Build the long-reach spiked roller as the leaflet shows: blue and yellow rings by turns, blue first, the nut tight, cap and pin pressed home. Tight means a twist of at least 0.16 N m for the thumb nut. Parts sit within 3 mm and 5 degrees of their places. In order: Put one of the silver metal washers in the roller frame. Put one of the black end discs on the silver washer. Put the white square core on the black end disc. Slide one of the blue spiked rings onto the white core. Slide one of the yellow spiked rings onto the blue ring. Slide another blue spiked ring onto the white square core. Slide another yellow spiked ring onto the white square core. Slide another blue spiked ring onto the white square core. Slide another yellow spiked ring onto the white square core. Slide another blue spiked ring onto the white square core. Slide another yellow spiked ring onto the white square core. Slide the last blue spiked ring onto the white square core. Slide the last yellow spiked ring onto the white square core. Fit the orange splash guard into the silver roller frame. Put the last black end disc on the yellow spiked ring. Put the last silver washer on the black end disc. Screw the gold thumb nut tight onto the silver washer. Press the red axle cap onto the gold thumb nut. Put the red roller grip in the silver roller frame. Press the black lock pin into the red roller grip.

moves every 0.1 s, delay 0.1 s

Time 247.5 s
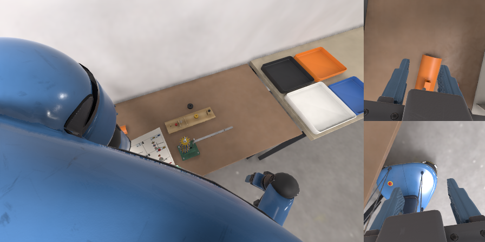C564 R581691267506599511589500453069e538648192 L398698362530595513541500409046e435645296

L465515484501502498500
L470520481501502498500
L475526478501502498496
L479529476501501498500
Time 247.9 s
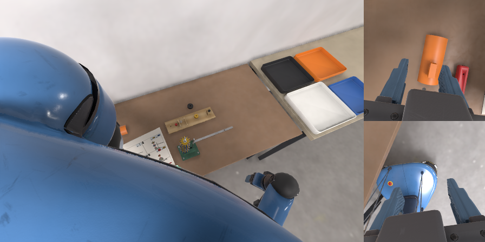C564 R581691267506599511589500453069e538648193 L384707354534593514538500408049e426642297

L482528477501501498500
L485525479501501498505
L489518483501501499514
L493513488500501499500
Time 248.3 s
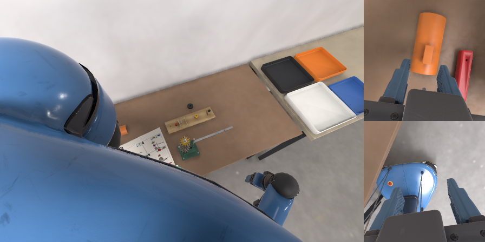C564 R581691267506599511589500453069e538648193 L377718345538591515537500407044e420639296

L496506494
hold
L500500500500500501494
hold
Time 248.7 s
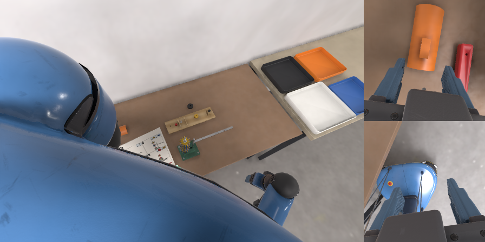C564 R581691267506599511589500453069e538648192 L376720343538591515536500407059e418638296

hold
L500500500500500500504
L500500500500500500504
L500499500500500500494
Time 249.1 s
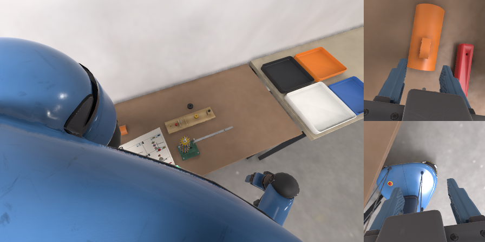C564 R581691267506599511589500453069e538648193 L376720343538591515536500407053e418638296

hold
hold
L500500500500500500504
hold
hold
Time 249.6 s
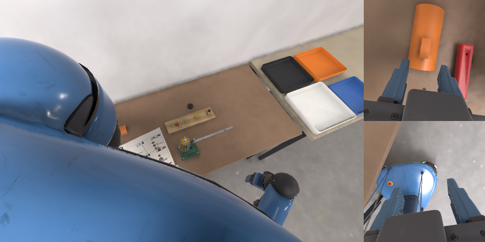C564 R581691267506599511589500453069e538648193 L376720343538591515536500407046e418638296

L504507501500500500494
L508515502500499500500
L510518503
L509517504500499500504
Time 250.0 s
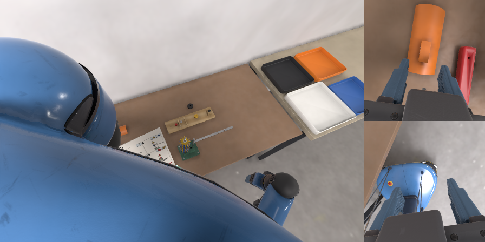C564 R581691267506599511589500453069e538648193 L379725344538591515537500407047e418638297

L509519504
L508521504500500500493
L506516503
L504509502
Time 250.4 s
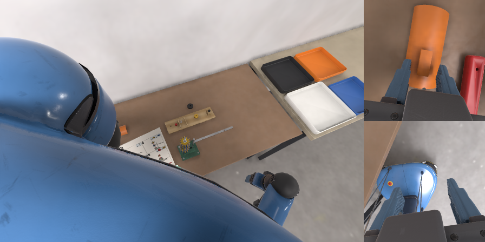C564 R581691267506599511589500453069e538648192 L383733346538591515537500407034e415635300

L502504500
hold
hold
hold
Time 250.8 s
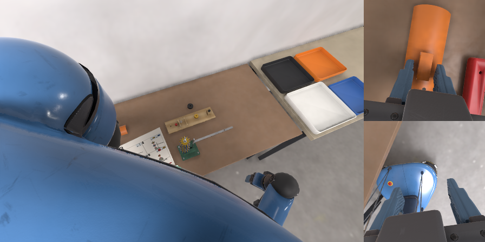C564 R581691267506599511589500453069e538648193 L383734346538591515537500407033e415635301

hold
hold
L501500500500500500491
hold
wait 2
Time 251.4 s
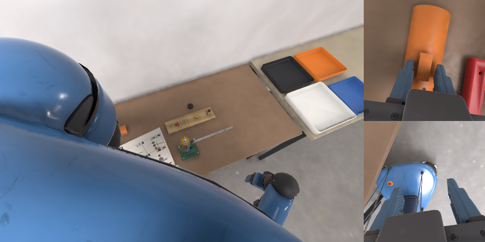C564 R581691267506599511589500453069e538648192 L383735346538591515537500407033e415635300

hold
L499500500500500500491
hold
L500500500500500500492
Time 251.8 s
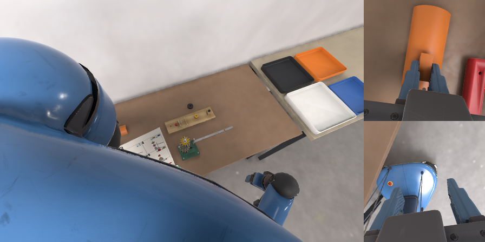C564 R581691267506599511589500453069e538648193 L383735346538591515537500407018e415635301

hold
L500500500500500500492
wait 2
L499489500
L498476501
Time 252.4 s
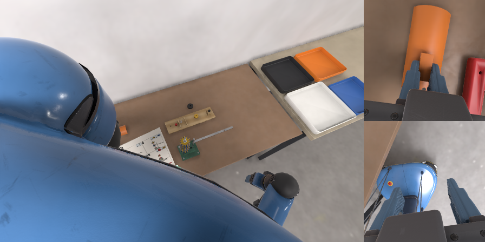C564 R581691267506599511589500453069e538648193 L383734346538591515537500407017e417636299

L499466503501501502500
L500460508502502504500
L501459514502502506500
L502460518501503507500
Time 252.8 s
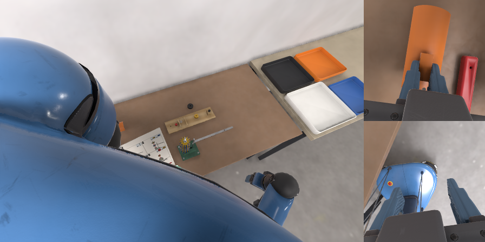C564 R581691267506599511589500453069e538648193 L382718349533593516536503407017e426642295

L505461519502503507500
L508463519502503508500
L513464518503504510500
L519466517504505512500
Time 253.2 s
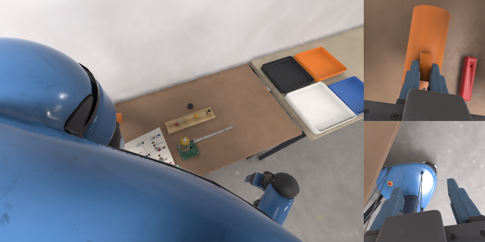C564 R581691267506599511589500453069e538648192 L385702357522596517531510405017e434645293

L524468516504505513500
L526469516503505513500
L526470516503505513500
L526470516504505514500
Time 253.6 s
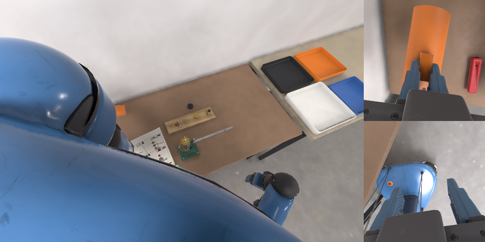C564 R581691267506599511589500453069e538648193 L395687364503598521520520404017e443648291

L526470516504505514500
L526469515503505513500
L526469515503506513500
L527469514504505513500
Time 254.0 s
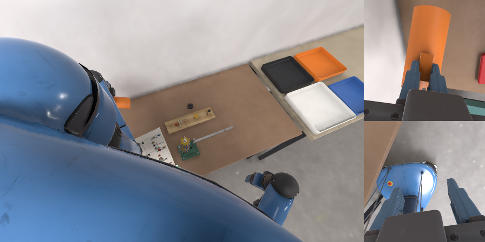C564 R581691267506599511589500453069e538648192 L407674371484595527507528404017e450649290

L529471512504505513500
L532474509503505513500
L536477507503505513500
L538479506504505513500
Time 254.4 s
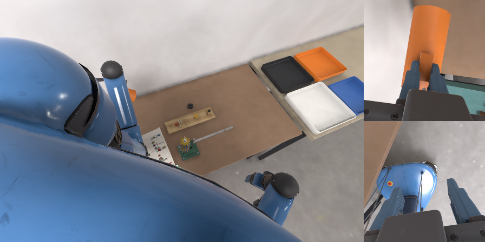C564 R581691267506599511589500453069e538648192 L421661376467588534493533406017e455650289

L539480504504505514500
L539480504504505514500
L538480504503506513500
L538481504503505513500
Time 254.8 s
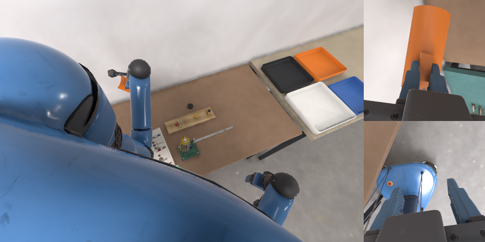C564 R581691267506599511589500453069e538648193 L438652378452577542478536409017e461650287

L538481505504505513500
L538481505503505513500
L536482504503505512500
L532484503503504511500
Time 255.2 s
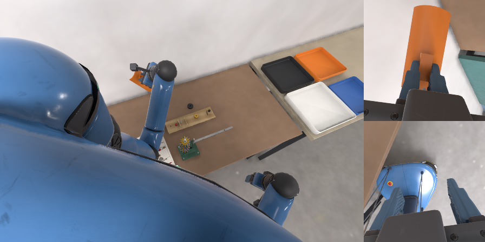C564 R581691267506599511589500453069e538648192 L455644380441564549464534413017e466650289

L524488503502503509500
L517491502501503506500
L508495501
hold
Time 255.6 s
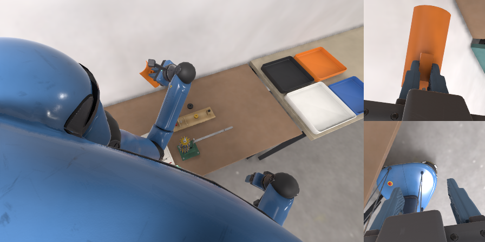C564 R581691267506599511589500453069e537648192 L465639381437556554456532416017e469649291

hold
hold
hold
B500499501
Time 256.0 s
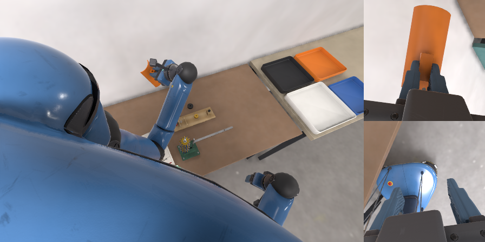C564 R581691267506599511589500453069e538648192 L465639381437556554456532416017e470649291

B500496506
B501492513
L501499499 B501488519
B502484525
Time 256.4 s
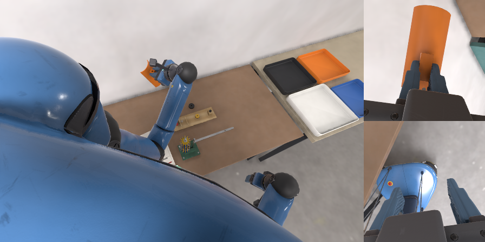C564 R581690267506599511589500453069e538647192 L465639381437556554457532416017e470649290

B502479532
B503475538
B503472544
B504469549
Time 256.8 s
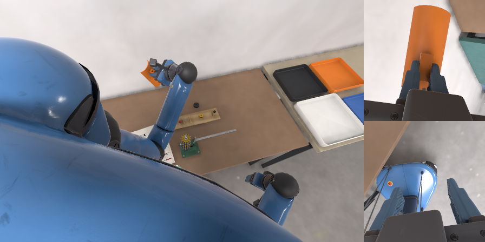C564 R581691267506599511589500453069e538648193 L465639381437556554456532416017e470649291

B504466554
B505463559
B505460564
B506457568
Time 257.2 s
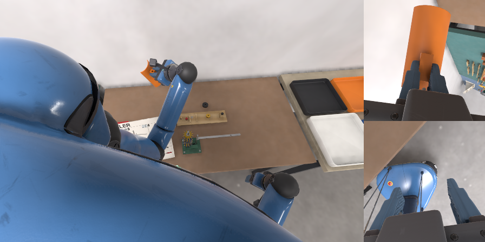C564 R581691267506599511589500453069e538648192 L465639381437556554456532416017e470649291

B506455571
B507453574
B507452577
B507450579
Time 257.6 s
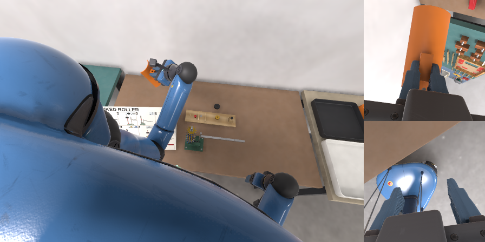C564 R581691267506599511589500453069e538648193 L465639381437556554456532416017e470649291

B508449581
B508449582
B508448583
B508448583
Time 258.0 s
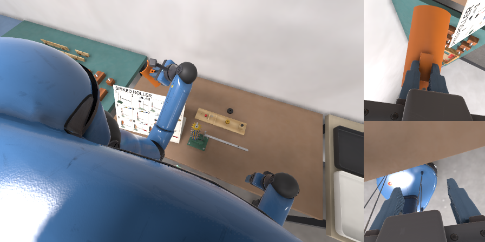C564 R581691267506599511589500453069e538648193 L465639381437556554456532416017e470649291

B508448582
B507449580
B507450579
B507452577
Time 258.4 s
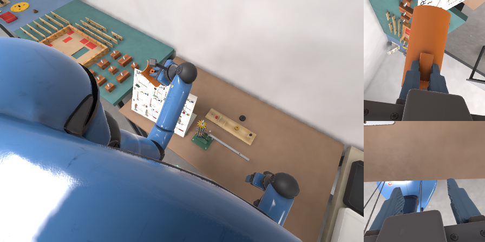C564 R581691267506599511589500453069e538648193 L465639381437556554456532416017e469649291

B507453576
B507455572
B506457568
B505459564
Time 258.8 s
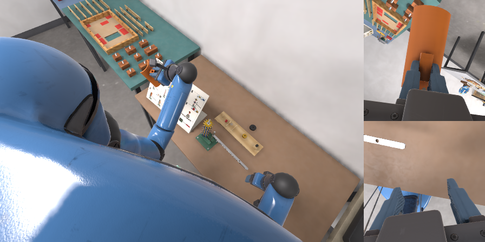C564 R581691267506599511589500453069e538648193 L465639381437556554456532416017e469649291

B505462560
B504465555
B503469550
B503472545
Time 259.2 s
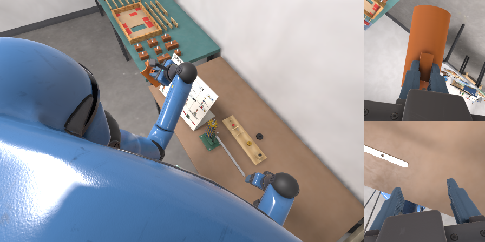C564 R581691267506599511589500453069e537648193 L465639381437556554456532416017e469649291

B503475539
B502479533
B502483527
B501487520
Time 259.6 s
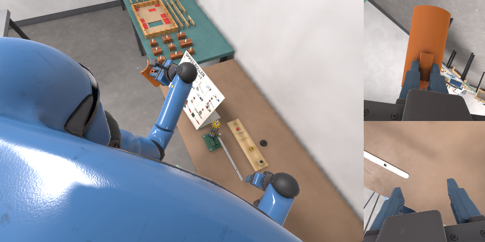C564 R581691267506599511589500453069e537648193 L465639381437556554456532416017e469649291

B501491513
B500496507
hold
hold
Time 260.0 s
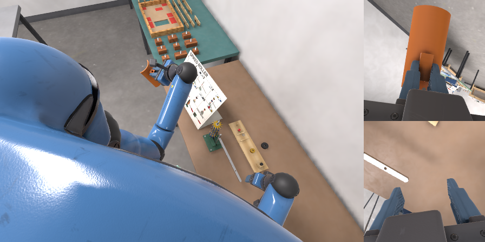C564 R581691267506599511589500453069e537648193 L465639381437556554456532416017e469649291

L499500500
hold
hold
R508502508500499500500
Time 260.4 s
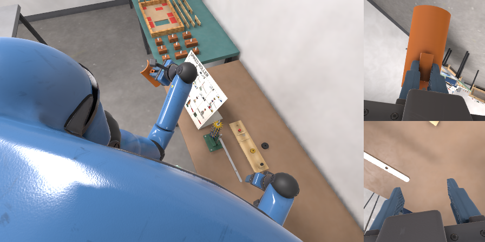C564 R581691267506599511589500453069e538648192 L465639381437556554456532416017e470649290

R514504517499498500497
R520506525498498501507
R524508530498498501505
R526509532498497501500
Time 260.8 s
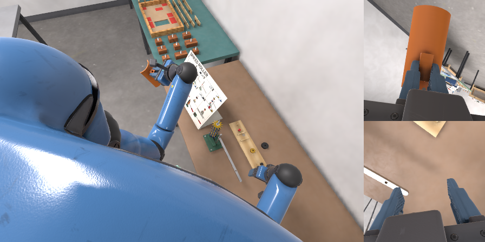C564 R589694277504599509590500456066e545651206 L465639381437556554456532416017e470649291

R526508532499497500506
R526508531499497500500
R526508530499497501500
R526508530499497501500
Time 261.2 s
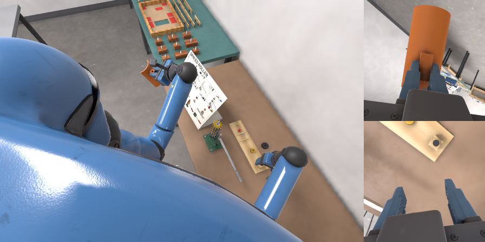C564 R601698291503600507592500461062e555651222 L465639381437556554456532416017e469649291

R526509530498497500497
R525511530498497500507
R524513530499497500500
R523516529499498500500
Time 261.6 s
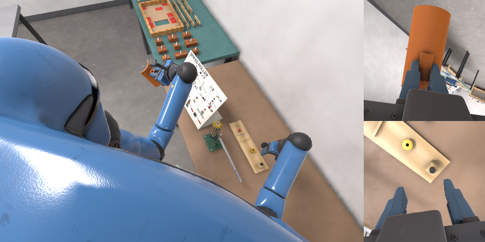C564 R612703305501600504594500465059e566648237 L465639381437556554456532416017e469649290

R523518527499497500500
R523519527499497500500
R522519528499497500497
R520518526499497500500
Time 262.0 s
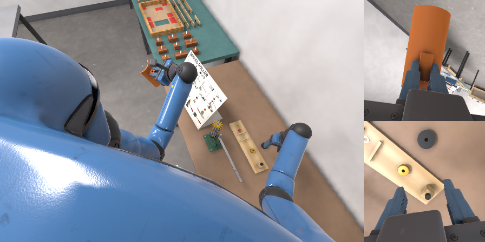C564 R622712317501600501595500469059e577640252 L465639381437556554456532416017e469649291

R518516523499498500500
R514512518499498500500
R510508512
R505504505
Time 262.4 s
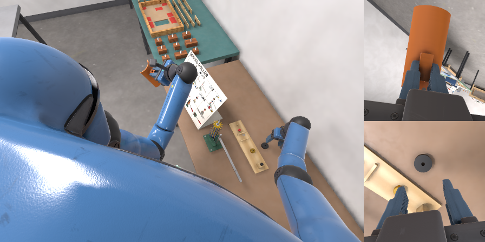C564 R628718325500600499596500472056e586629265 L465639381437556554456532416017e469649290

hold
hold
hold
hold
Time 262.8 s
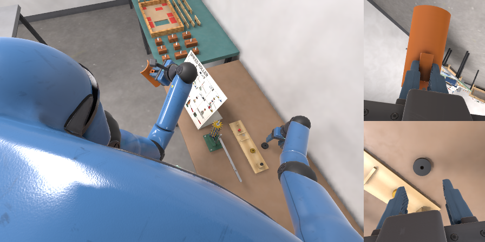C564 R629718326500600500596500472056e586629266 L465639381437556554456532416017e470649291

R500500501
hold
hold
hold
R499499502
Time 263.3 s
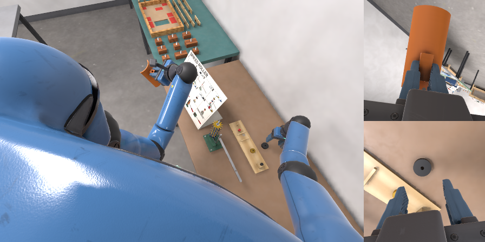C564 R629718326500600500596500472056e586628266 L465639381437556554456532416017e469649290

R498499504
R498500503
R499500501500499500500
hold
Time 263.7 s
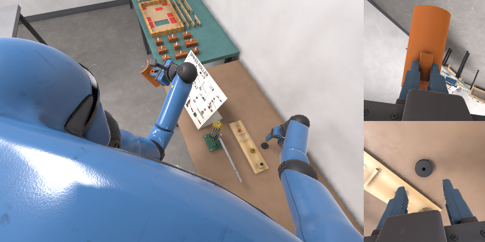C564 R628718327500600500596500472056e586627267 L465639381437556554456532416017e470649290

hold
hold
R500504500e501504500 L500504500e500504500
R500511500e501511500 L500511500e500512500
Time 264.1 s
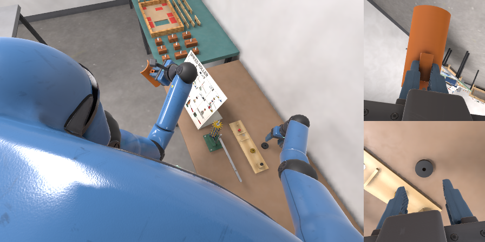C564 R628718327500600500596500473056e587627267 L465639381437556554456532416017e470649291

R500518500e501517500 L500518500e500518499
R500524500e502517503 L500524500e499520498
R500524500e502517503 L500524500e499521498
R500521500e501519501 L500521500e500520499
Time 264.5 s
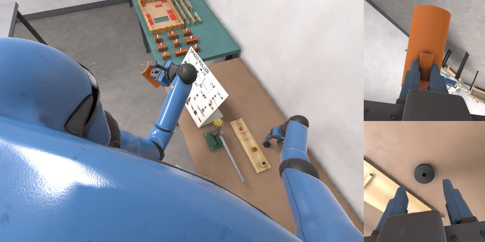C564 R628719327500600500596500473056e587626268 L465640381437556554456532416017e469649290

R500520500e501519500 L500519499e500520500
R500519500e500520500 L499519499e500520500
R500518500e500521499 L499519500e500520500
R500518500e500521499 L500518500e500520501
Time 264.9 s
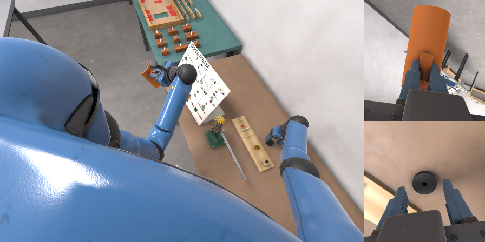C564 R628719327500600500596500473056e587626268 L465640381437556554456532416017e469649290

R500515500e498524496 L500514500e502519503
R500508499e498519496 L500507500
hold
R500499500
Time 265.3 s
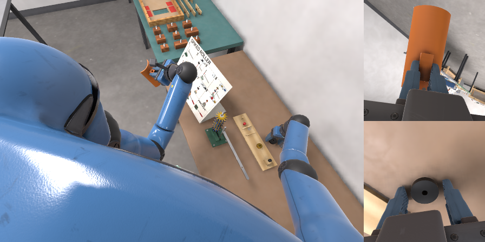C564 R628718327500600500596500473056e586628266 L465638381437556554456532416017e469649291

hold
hold
R500500500500500500494
hold
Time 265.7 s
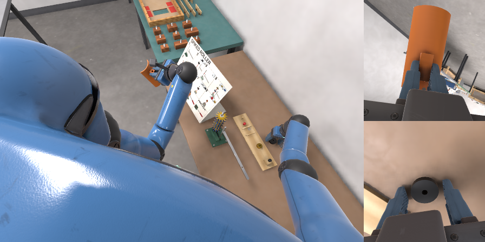C564 R628718327500600500596500473056e587627267 L465639381437556554456532416017e470649291

hold
R500500500500500500494
hold
R499499500500500500494
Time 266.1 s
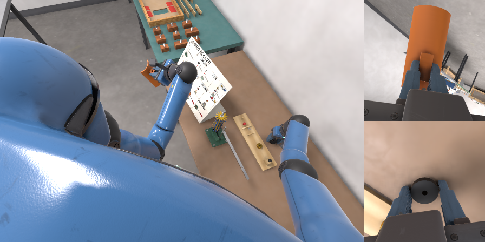C564 R629718327500600500596500473044e587627267 L465639381437556554456532416017e469649291

hold
R500500499500500500494
hold
R500500500500500500494
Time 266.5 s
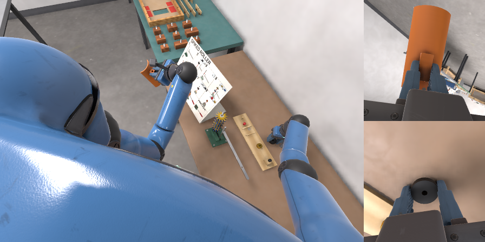C564 R628718327500600500596500473040e586627267 L465639381437556554456532416017e469649291

hold
hold
hold
R500497500e500498499 L500497499
R500490500e500491499 L500491499e500491500
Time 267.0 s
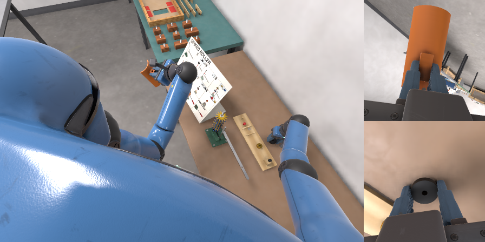C564 R628718327500600500596500473040e586627267 L465638381437556554456532416017e469649290

R500483499e500484499 L500483500e500483500
R500477499e499481498 L500476500e501479502
R500474499e498483497 L500474499e501479502
R499477500e499482498 L500478499e501480501
